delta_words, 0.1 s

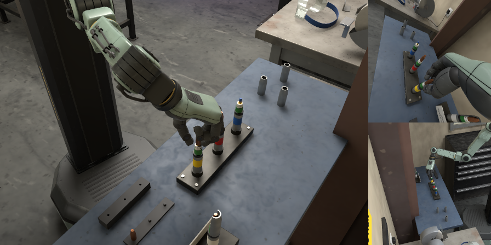R 27 612 570, 0 100 -1, 97 1 25, 14, tips 20 40 148, 31 73 150, 8 73 150, -13 49 80. Base. Camera 767, 0 70 71, 100 0 0

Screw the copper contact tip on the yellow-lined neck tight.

R right 1 up 1 near 1 ccw 21 close 1t500500500i500500500m500500500r500500500 B500500500
